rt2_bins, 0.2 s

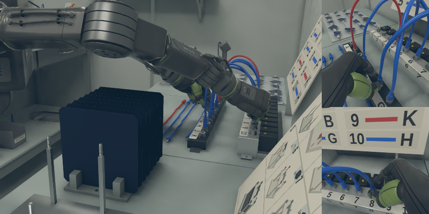R 696 -245 83, 40 53 -75, 81 -59 1, 0, tips 16 37 124, 16 56 125, 7 45 62, -10 43 56, -22 42 51. L 622 -101 55, 41 -40 -82, -72 -69 -2, 0, tips 16 -40 123, 16 -57 125, 7 -45 63, -10 -43 56, -22 -42 51. Base. Camera 212 -1072 391, 24 92 -31, 97 -25 2

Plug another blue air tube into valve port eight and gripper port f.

0 128 128 129 128 128 128 254 128 128 128 128 128 128 128 128 128 128 128 128 128 128 128 128 128 129 128 128 128 255 128 128 128 128 128 128 128 128 128 128 128 128 128 128 128 128 128 128
